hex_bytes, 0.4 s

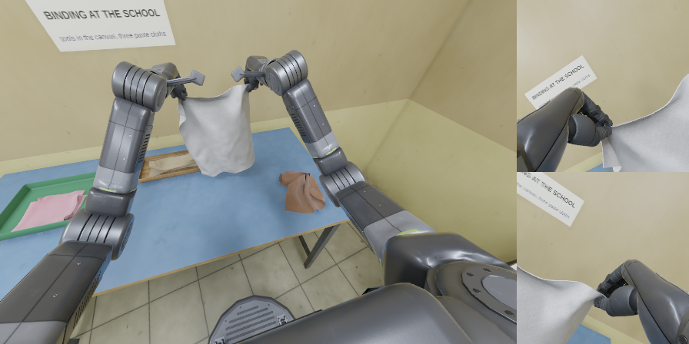R -31 225 600, -29 80 53, -22 -59 78, 0, tips 15 39 126, 21 52 126, 4 52 127, -12 47 121, -27 49 110. L -232 226 544, -2 80 59, 22 58 -78, 0, tips 15 -38 125, 22 -48 125, 4 -49 125, -12 -47 121, -27 -49 109. Base. Camera 674, 0 73 69, 100 0 0

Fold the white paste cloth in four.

80383982B800800800FFF8008008008008008008008008008008008008008008007F37C782E800800800FFF8008008008008008008008008008008008008008008007A67FE801
